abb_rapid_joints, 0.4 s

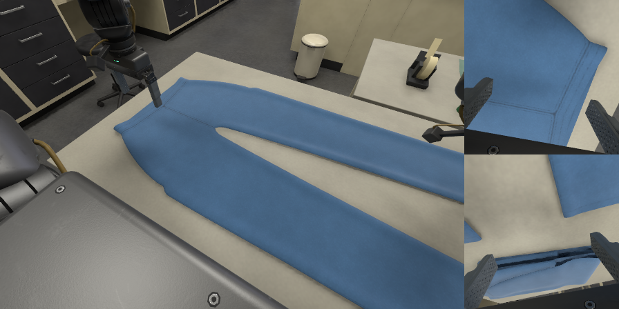R joints 122 8 -141 93 -78 21 -110, 559 -306 109, 0 -54 -84, 100 -3 2, 110. L joints -23 125 18 115 -68 25 132, 410 493 140, 0 0 -100, 0 100 0, 110. Torso joints 605. Base. Head 30 52. Camera 115 38 494, 53 31 -79, 50 -87 0
T_ROB_R: MoveAbsJ [122.2,7.6,-140.8,92.8,-77.6,21.4,-110.2], vmax, fine, tool0;
T_ROB_R: g_MoveTo 110.0;
T_ROB_L: MoveAbsJ [-23.1,124.9,18.2,114.7,-67.6,24.9,132.4], vmax, fine, tool0;
T_ROB_L: g_MoveTo 110.0;
Set_torso [605.5];
Set_base [0.0,0.0,0.0];
Set_head [30.0,51.9];

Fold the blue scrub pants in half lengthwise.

T_ROB_R: MoveAbsJ [121.7,8.2,-140.1,91.2,-76.3,21.1,-97.9], vmax, fine, tool0;
T_ROB_L: MoveAbsJ [-23.0,125.0,18.2,114.6,-67.7,25.0,132.3], vmax, fine, tool0;
Set_torso [604.4];
